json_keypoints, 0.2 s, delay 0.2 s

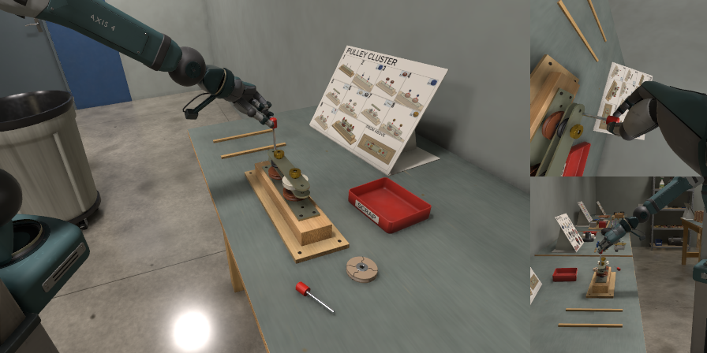R 443 -436 194, -4 -72 -70, 100 -5 0, 4, tips 15 33 124, 16 60 125, 7 45 63. Base. Camera -323 -593 505, 84 20 -51, 19 -98 -7
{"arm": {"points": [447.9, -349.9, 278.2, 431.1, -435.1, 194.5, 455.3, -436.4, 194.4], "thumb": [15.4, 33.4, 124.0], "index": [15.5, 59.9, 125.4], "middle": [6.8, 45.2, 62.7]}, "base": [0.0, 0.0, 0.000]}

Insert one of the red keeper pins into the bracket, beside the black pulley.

{"arm": {"points": [447.9, -347.4, 278.2, 434.6, -431.2, 192.8, 454.5, -432.5, 193.3], "thumb": [16.4, 47.1, 119.4], "index": [17.5, 45.9, 120.4], "middle": [6.8, 44.5, 62.9]}}
